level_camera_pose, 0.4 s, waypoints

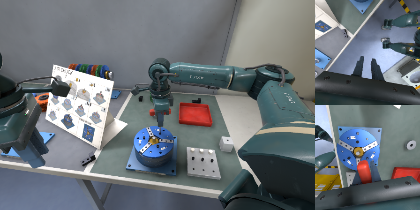R 10 370 426, 1 100 1, -12 0 99, 17. L -248 257 188, 0 100 0, 37 0 -93, 22. Base. Head -37 34. Camera 517, 0 57 82, 100 0 0
R502592356501600501488500599017 L438564297500600500537500407022 B500500500 E500500

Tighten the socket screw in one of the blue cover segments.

R502593356501600499570500572000 L438564297499600500537500407022 E502500
